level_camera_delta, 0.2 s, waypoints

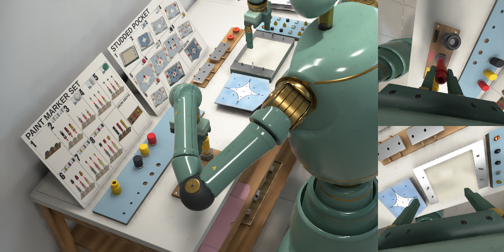R 112 1236 1710, 0 100 0, 58 0 81, 110. L -129 1261 1201, 0 100 0, -91 0 42, 28. Base. Camera 1379, -8 69 72, 99 11 0

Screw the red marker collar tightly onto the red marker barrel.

R500500500 L500500499500501500495 B500500500
